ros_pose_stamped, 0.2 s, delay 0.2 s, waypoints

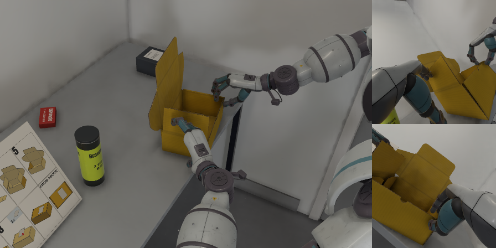R 619 -403 904, 52 10 -85, 83 18 53, 25, tips 22 37 152, 30 77 154, 6 88 153. L 621 -103 920, 65 -44 -62, -51 35 -78, 119, tips 21 14 152, 30 -130 154, 6 -131 154. Base. Camera 204 752 1810, 33 -69 -65, -88 -47 4
right_pose: {position: {x: 0.6186, y: -0.4028, z: 0.9036}, orientation: {x: 0.606, y: 0.746, z: 0.211, w: 0.179}}
right_gripper: {position: 0.0250}
right_thumb: {thumb_x: 0.0216, thumb_y: 0.0374, thumb_z: 0.1521}
right_index: {index_x: 0.0299, index_y: 0.0774, index_z: 0.1539}
right_middle: {middle_x: 0.0057, middle_y: 0.0883, middle_z: 0.1535}
left_pose: {position: {x: 0.6209, y: -0.1027, z: 0.9202}, orientation: {x: -0.420, y: 0.796, z: -0.386, w: 0.203}}
left_gripper: {position: 0.1190}
left_thumb: {thumb_x: 0.0209, thumb_y: 0.0139, thumb_z: 0.1515}
left_index: {index_x: 0.0298, index_y: -0.1296, index_z: 0.1535}
left_middle: {middle_x: 0.0059, middle_y: -0.1305, middle_z: 0.1545}
base: {forward: 0.0000, left: 0.0000, turn_left: 0.000}

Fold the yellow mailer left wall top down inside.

right_pose: {position: {x: 0.6195, y: -0.4041, z: 0.8935}, orientation: {x: 0.609, y: 0.747, z: 0.207, w: 0.168}}
right_gripper: {position: 0.0227}
right_thumb: {thumb_x: 0.0216, thumb_y: 0.0371, thumb_z: 0.1524}
right_index: {index_x: 0.0299, index_y: 0.0778, index_z: 0.1539}
right_middle: {middle_x: 0.0058, middle_y: 0.0837, middle_z: 0.1544}
left_pose: {position: {x: 0.6245, y: -0.1067, z: 0.9210}, orientation: {x: -0.418, y: 0.801, z: -0.380, w: 0.196}}
left_index: {index_x: 0.0304, index_y: -0.1337, index_z: 0.1525}
left_middle: {middle_x: 0.0059, middle_y: -0.1306, middle_z: 0.1545}
base: {forward: -0.0003, left: -0.0003, turn_left: 0.000}
